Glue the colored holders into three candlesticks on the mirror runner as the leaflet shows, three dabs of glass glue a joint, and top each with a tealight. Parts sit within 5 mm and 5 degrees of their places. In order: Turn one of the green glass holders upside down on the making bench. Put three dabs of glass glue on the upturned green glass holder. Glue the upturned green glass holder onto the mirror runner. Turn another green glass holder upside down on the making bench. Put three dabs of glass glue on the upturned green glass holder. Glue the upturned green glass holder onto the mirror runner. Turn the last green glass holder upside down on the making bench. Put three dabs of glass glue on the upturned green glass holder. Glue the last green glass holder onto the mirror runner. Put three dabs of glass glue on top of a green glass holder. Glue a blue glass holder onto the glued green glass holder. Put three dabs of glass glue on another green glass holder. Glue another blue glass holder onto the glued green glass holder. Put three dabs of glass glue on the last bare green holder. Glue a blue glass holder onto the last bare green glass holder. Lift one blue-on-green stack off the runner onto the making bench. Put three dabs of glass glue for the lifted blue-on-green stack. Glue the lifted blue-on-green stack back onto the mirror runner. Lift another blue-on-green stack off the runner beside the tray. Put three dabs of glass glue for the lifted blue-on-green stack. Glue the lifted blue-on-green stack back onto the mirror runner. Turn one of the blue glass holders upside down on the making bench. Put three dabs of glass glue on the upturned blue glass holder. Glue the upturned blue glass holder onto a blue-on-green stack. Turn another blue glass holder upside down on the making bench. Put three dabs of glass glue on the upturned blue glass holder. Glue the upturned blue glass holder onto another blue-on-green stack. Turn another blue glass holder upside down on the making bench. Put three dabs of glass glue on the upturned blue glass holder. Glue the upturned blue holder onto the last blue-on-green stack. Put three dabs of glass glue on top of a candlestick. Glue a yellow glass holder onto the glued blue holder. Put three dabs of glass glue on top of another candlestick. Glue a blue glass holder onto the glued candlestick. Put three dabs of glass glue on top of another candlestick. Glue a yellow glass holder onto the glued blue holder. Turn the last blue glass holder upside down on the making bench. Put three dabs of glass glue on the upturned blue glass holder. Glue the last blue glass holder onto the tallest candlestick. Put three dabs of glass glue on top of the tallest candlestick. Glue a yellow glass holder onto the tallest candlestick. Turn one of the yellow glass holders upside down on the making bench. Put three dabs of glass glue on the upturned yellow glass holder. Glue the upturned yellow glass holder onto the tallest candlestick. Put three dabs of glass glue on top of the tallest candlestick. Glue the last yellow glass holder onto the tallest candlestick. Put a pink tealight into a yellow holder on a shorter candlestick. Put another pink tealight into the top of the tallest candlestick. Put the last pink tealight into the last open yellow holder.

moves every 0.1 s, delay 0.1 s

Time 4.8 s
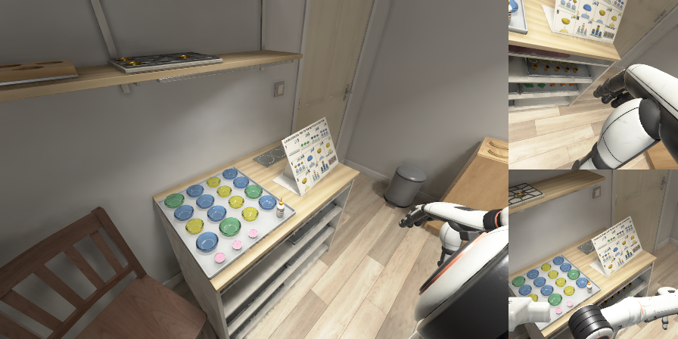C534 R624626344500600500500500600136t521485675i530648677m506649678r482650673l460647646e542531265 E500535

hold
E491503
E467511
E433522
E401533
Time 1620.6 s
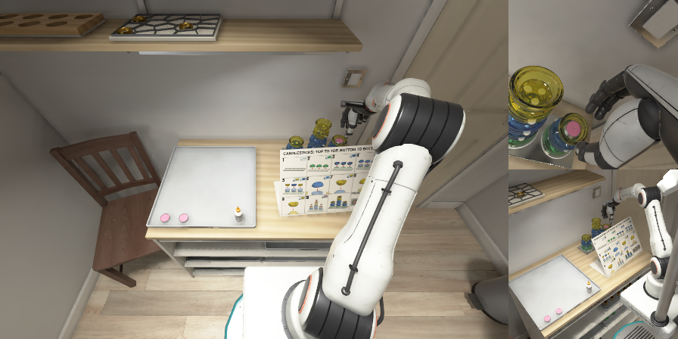C549 R609650444500600501518499598051t521531677i533603678m509603678r486557594l470555585e566552323 E500550

R481477476
R476480476
R472483477
R467486479499501501500
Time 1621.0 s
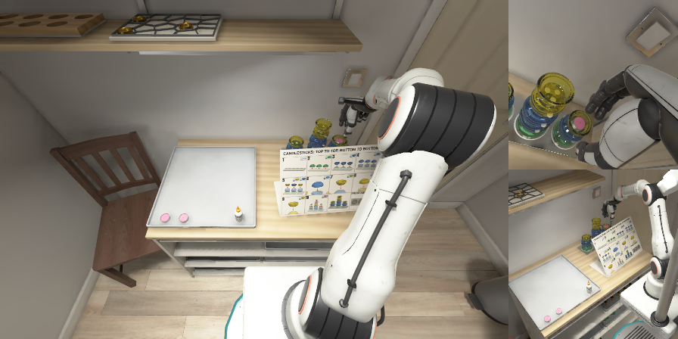C549 R600641434500600502518498598051t521531677i533603678m509603678r486557594l470555585e560542312 E500550

R464490483
R460493488499503500500
R457496491499504500500
R456497494499504500500
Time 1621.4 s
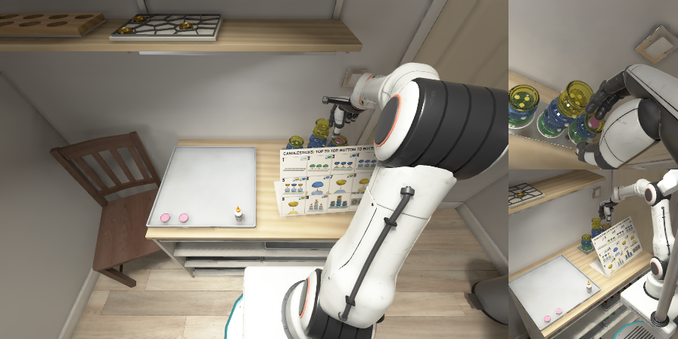C549 R584637428500600502522498598051t521531677i533603678m509603678r486557594l470555585e552535303 E500550

R456499495499505501500
R454501496499506501500
R453504497499506500500
R453506498499506500500
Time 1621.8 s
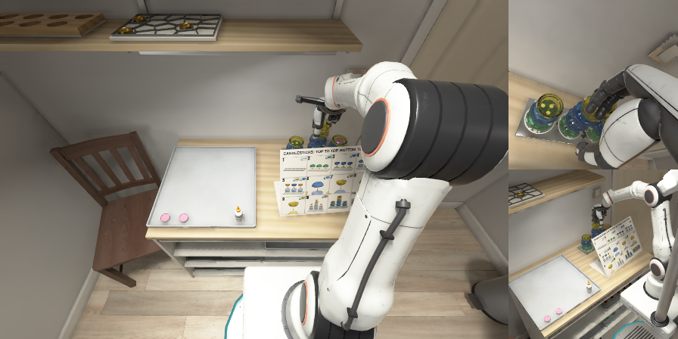C549 R565638426500600501530499596051t521531677i533603678m509603678r486557594l470555585e545533299 E500550

R453508498500507500500
R453509499500507501500
R452510498500507501500
R451511495500508500500
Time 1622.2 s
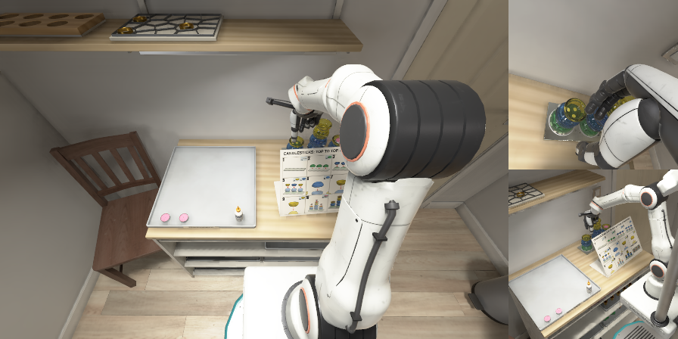C549 R544641426500600501540499592051t521531677i533603678m509603678r486557594l470555585e539533299 E500550

R450511491500508500500
R452512487500508501500
R452512484499509501500
R452512483499509501500
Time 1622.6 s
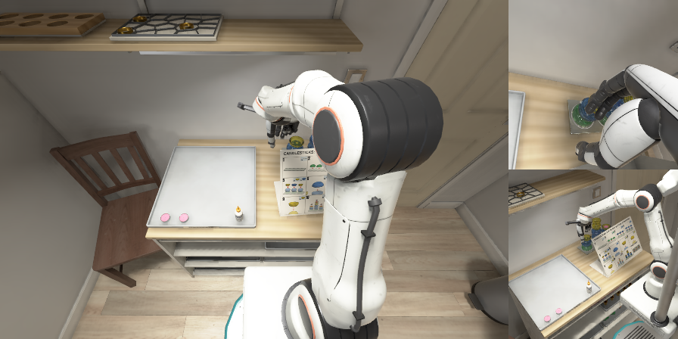C549 R522647422500600501551499586051t521531677i533603678m509603678r486557594l470555585e532534301 E500550

R452512483500508500500
R452513481499508500500
R454512480499509501500
R454512476499509501500
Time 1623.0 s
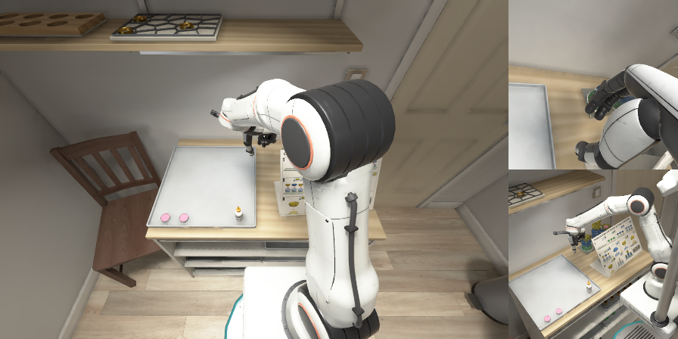C549 R501652414501600501563498578051t521531677i533603678m509603678r486557594l470555585e524536303 E500550

R455513473499508501500
R457512471499507501500
R458511470499507501500
R459511470499507501500
